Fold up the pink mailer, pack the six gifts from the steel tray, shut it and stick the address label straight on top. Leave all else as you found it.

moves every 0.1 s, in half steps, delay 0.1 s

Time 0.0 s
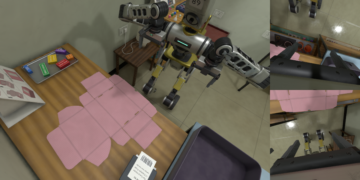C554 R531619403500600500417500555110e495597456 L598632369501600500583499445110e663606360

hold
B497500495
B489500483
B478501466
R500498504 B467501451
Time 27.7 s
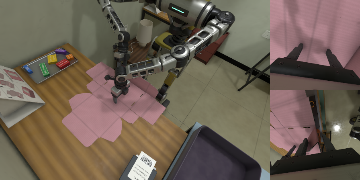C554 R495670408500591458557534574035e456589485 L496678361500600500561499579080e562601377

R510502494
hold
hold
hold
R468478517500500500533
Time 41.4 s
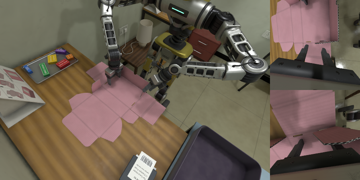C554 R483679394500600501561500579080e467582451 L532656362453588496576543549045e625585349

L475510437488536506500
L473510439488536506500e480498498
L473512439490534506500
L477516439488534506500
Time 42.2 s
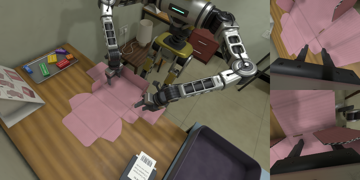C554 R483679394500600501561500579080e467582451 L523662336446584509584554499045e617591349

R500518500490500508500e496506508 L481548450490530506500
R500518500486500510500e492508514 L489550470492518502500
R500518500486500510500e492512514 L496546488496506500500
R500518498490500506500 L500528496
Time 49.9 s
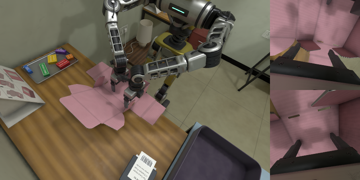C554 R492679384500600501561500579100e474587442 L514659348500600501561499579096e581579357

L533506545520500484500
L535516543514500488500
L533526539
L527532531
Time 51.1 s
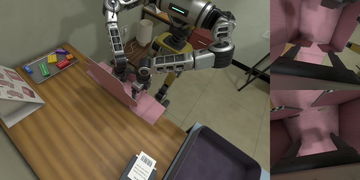C554 R492679384500600501561500579100e474587442 L523658360503600504561495579095e588576354

R498508502498502500500 L502526500500500500497
R492490508 L502530500498500502500
R467466529 L504532502496500502497
R443444543 L506534504496500500500
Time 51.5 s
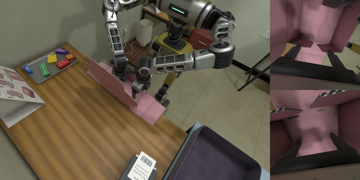C554 R492678385500600500561500579100e473586443 L523658359502600503561497579091e588575354

R447422541500500500500 L506536504498500500497
R467406527 L506536504498500500500
R475404525498492498500 L508536506500500500497
R471420535494482498500e475450563
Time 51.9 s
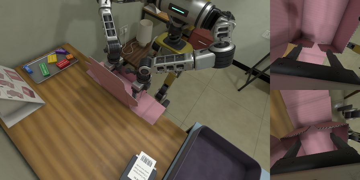C554 R482662393499600499561501579100e465575455 L522659359500600500561500579083e588575354

R463454545490474496500 L508534506502500498497e494508502
R459484551488468494500 Le496506502
R455502555486466494500 L508532506500500498497
R457504555486464494500 L508532506
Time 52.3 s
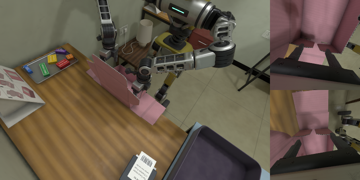C554 R475651402503600492546506588100e459569471 L523659359500600501561500579074e588574354

R457506555486464494500 L508530506500500498497
R457508557486464494500
R457514557486464494500 L508530506502500498497
R457518555486464494500
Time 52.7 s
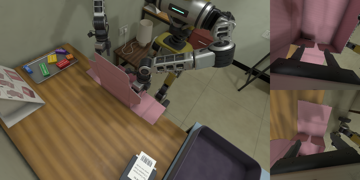C554 R466651414510598483522515596100e456573491 L523660359500600500561500579066e588574354

R457528555484464494500 L506526506502500498497
R457538557484464494500
R455550557486464496500 L506524504502500498497
R455556555486464496500
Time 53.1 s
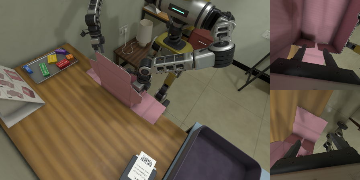C554 R457657426520595475497526597100e457578506 L523660359500600500561500579058e588575354

R457560557486464494500 L506522504502500498497
R457562559486464494500
R457562557484464496500 L504520502502500498497
R461556551486468496500
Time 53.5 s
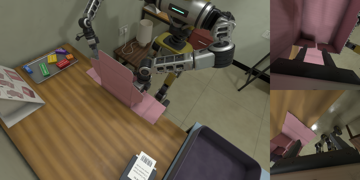C554 R448669439530591472474537589100e458584511 L523661359500600500561500579050e588575354

R477534531492480498500
R492514510496492500500
Re498494496
hold
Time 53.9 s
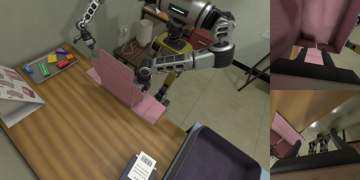C554 R442677446537588470462544581100e458589510 L523661359499600500561501579047e588575354

L504518504502500498503
L504518504502500498503
L504518504502500498503
R500504498500500500465 L504520504504500498496
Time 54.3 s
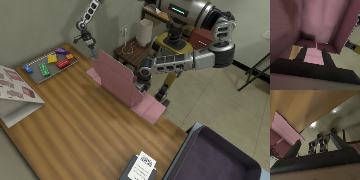C554 R442677446536588470462543581100e458588510 L523661359499600499561501579049e588575354

R506522492 L504524504
R514542484502498500500 L506526504
R518552482
R516550482500498500500
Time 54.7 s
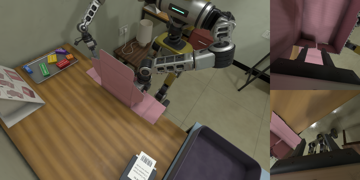C554 R444681444537588471461543581065e458590507 L523661359498600499561501579045e588575354

R514538486
R514518486
R514474488
R514434488
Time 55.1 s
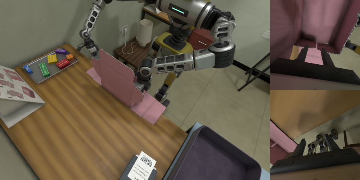C554 R447689441537588471461543581065e458594503 L523661359498600499561502579045e588575354

R516416484498496502500
R523418475496490502500
R529422469496486502500
R535428463494482504500e500474508
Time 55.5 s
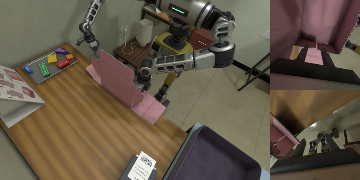C554 R451673439536588471457544579065e458586509 L523661359498600499561502579045e588575354

R541434455490478506500e496474494
R547442449488476506500
R553454443488476504500
R559464439484476500500
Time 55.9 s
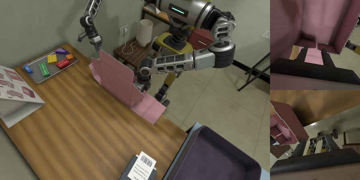C554 R459659430537588470444546569065e458581509 L523661359498600499561502579046e588575354

R565478437480478492500 L506526504
R567490436476484487500
R569506438476490481500
R567516440478494478500
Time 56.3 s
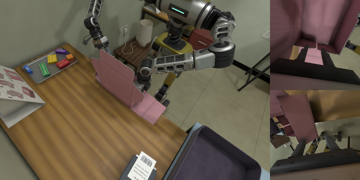C554 R472653417545582464437558552065e456582503 L523661359498600499561502579045e588575354

R553528451486496482500
R537534461494500490500
R521528474506500506500
R514520482516500522500
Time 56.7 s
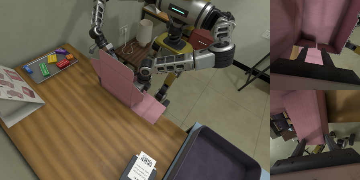C554 R484657407556571457444571543065e456589496 L523661359498600499561502579045e588575354

R512514486523500529500
R510512488525500531500
R508510490525500531500
R504510494525500531500
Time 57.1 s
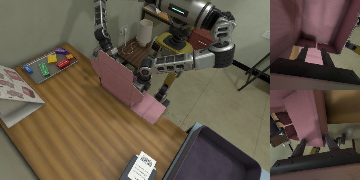C554 R487660404542585468432553551065e456583487 L523661359498600499561502579045e588575354

R502510494523500529500
R502512496523500529500
R502514496525500531500
R500518498527500531500
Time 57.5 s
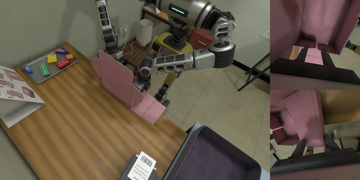C554 R488662403522596482423528558065e457577475 L523661359498600499561502579045e588575354

R498520498527500523500
R496524500528500513500 L508524504
R494530502532500497500 L508518504
R490532506532500485500 L506510504
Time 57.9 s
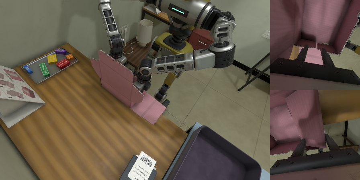C554 R488665403505600501420503560065e462574461 L523661359498600499561502579045e588575354

R484530510532500479500 L506506506504500494500
R480526514529500477500 L506502504
R482520514524500479500 L504502504
R484514514518500486500
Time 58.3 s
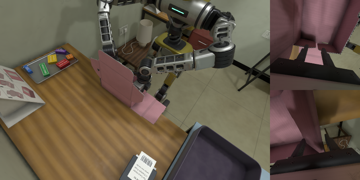C554 R485671405518595524420500561065e465583454 L523661360500600500561500579045e588575354

R490508510510500494500
R494504504504500498500
hold
hold
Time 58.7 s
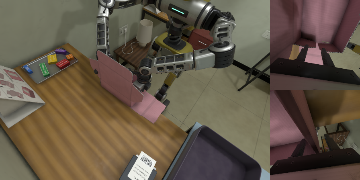C554 R483673407525592531420501561066e467587452 L523661360500600500561500579045e588575354

R500502500500500502460
R500502500500500502460
R498502500500500500460
R500500498500500500490
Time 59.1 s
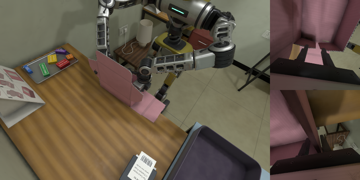C554 R483673407524592532420500561026e467587452 L523660360500600500561500579045e588575354

R500502500502502502492
R500502500502500500492
R500502498500500500494
R500502498500502500495
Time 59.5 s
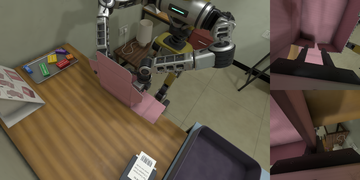C554 R483673407524592532420500560010e467587452 L523660360500600500561500579045e588575354

R500502498500502498495
hold
hold
R500506498500502498509 L502498500
R500512498 L502494500
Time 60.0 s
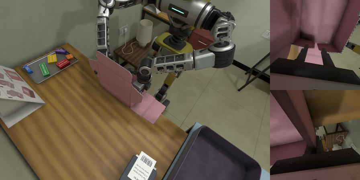C554 R483673407524592532420500560009e467587452 L523660360500600500561500579045e588575354

R500516498 L500494500
R500518498 L498498500
R500518500
R502518500
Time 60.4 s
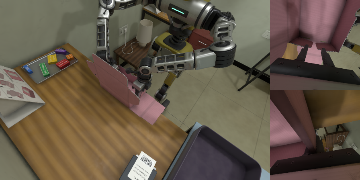C554 R483674407524591532420500560010e467588452 L523659360500600501561499579045e589574354

R502516502
R502516502500500498509
R502516504
R502514504502500498500
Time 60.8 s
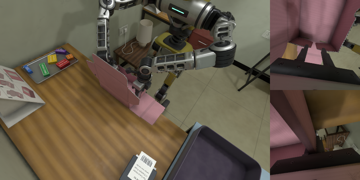C554 R483675406524592531420500560010e467588452 L523659360500600501561499579045e589574354

hold
hold
hold
hold
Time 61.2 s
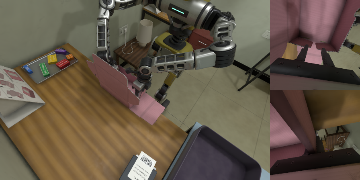C554 R483675406523592531420500560010e467588452 L523659360500600501561499579045e589574354

hold
hold
L500500500
hold
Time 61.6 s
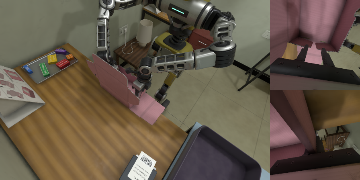C554 R483675406523592531420500560010e467588452 L523659360500600501561499579045e589574354

hold
hold
hold
R504514504
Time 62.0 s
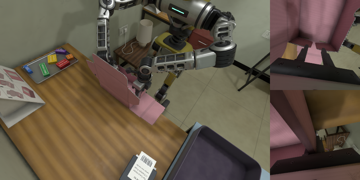C554 R483675406523592531420500560010e467588452 L524659360500600501561499579045e589574354

hold
R504516504
hold
R504516506
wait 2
R504516506
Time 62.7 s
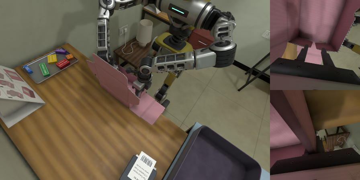C554 R483676406523593530420500560010e467588452 L524659360500600501561499579045e589574354

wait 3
R504516506506500496490 L508462494500506502500
L524430489500514504500
L550450479500530506500
L571496470502544506500
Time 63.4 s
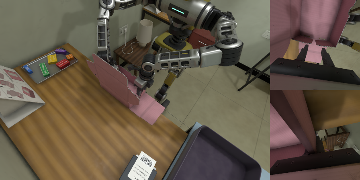C554 R482676406522593530420500560009e467588452 L526651359499600500565501576045e593570352

L583518464502550508500
L585522466502550510500
L583526468500550508500e596512494
L581530466500550508500e590516500
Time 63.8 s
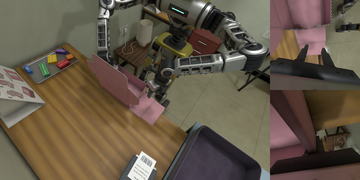C554 R482676406522593530420500560009e467588452 L543652353493600503587505550045e614571348

L581538466502550508500e590520506
L583546468502550510500e580528510
L581558468502550508500e574528514
L579564468500548508500e562530515
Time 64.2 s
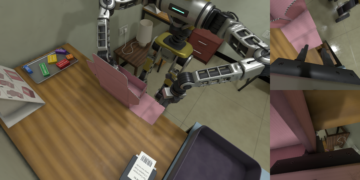C554 R482676406522593530420500560009e467588452 L561660346487599507598511515045e633575350

L577566470500546508500e550528515
L569558472500542508500e540526515
L542538483500526504500e520516508
L514514494
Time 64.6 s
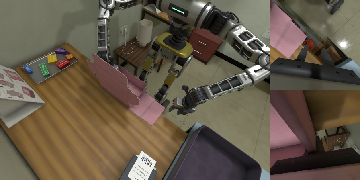C554 R482676406522593530420500561009e467588452 L577673340484598512597518482045e644581353

L498500498500502500500
L498500500
hold
hold
